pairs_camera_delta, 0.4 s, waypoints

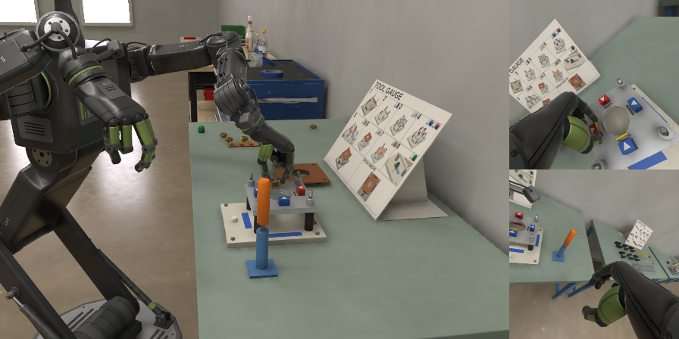R -214 -17 758, -2 93 37, 90 18 -40, 41, tips 15 19 124, 24 75 125, 6 75 126, -10 40 66, -21 39 60. L 53 22 1057, -2 93 37, -99 4 -15, 9, tips 15 -28 124, 15 -61 125, 7 -44 70, -10 -41 62, -21 -40 56. Base. Camera 517, 2 -93 -37

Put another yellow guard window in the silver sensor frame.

R: position x=+0 y=+0 z=+0 grip=+1 thumb thumb_x=+0 thumb_y=+0 thumb_z=+0 index index_x=+0 index_y=+0 index_z=+0 middle middle_x=-1 middle_y=+1 middle_z=+0 ring ring_x=+0 ring_y=+0 ring_z=+0 little little_x=+0 little_y=+0 little_z=+0 | L: position x=+0 y=-5 z=-1 grip=-5 thumb thumb_x=+0 thumb_y=-4 thumb_z=-1 index index_x=+0 index_y=+3 index_z=-1 middle middle_x=+0 middle_y=+0 middle_z=+1 ring ring_x=+0 ring_y=+0 ring_z=+0 little little_x=+1 little_y=+0 little_z=+0 | base forward=+0 left=+0 turn_left=+0.0
